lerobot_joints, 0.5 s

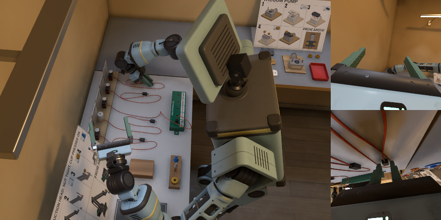R joints 87 41 -99 43 100 -108 6, 419 -460 21, -71 6 -70, -8 -100 0, 24. L joints 53 30 -9 113 113 -45 135, 503 145 468, 31 -89 34, -94 -35 -6, 110. Torso joints 467. Base. Camera 291 833 1462, 2 -61 -79, -100 -7 3
{"right_j1.pos": 87.4, "right_j2.pos": 41.2, "right_j3.pos": -98.7, "right_j4.pos": 42.7, "right_j5.pos": 100.4, "right_j6.pos": -108.2, "right_j7.pos": 5.5, "right_grip.pos": 22, "left_j1.pos": 53.4, "left_j2.pos": 29.7, "left_j3.pos": -8.6, "left_j4.pos": 112.7, "left_j5.pos": 113.3, "left_j6.pos": -44.5, "left_j7.pos": 135.0, "left_grip.pos": 100, "t1.pos": 466.8, "forward.pos": 0.0, "left.pos": 0.0, "turn_left.pos": 0.0}

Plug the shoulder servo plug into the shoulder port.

{"right_j1.pos": 87.2, "right_j2.pos": 40.8, "right_j3.pos": -98.6, "right_j4.pos": 42.0, "right_j5.pos": 100.3, "right_j6.pos": -108.0, "right_j7.pos": 5.2, "right_grip.pos": 2, "left_j1.pos": 53.4, "left_j2.pos": 29.6, "left_j3.pos": -8.6, "left_j4.pos": 112.7, "left_j5.pos": 113.3, "left_j6.pos": -44.6, "left_j7.pos": 135.0, "left_grip.pos": 100, "t1.pos": 466.8, "forward.pos": -0.1, "left.pos": 0.0, "turn_left.pos": 0.0}
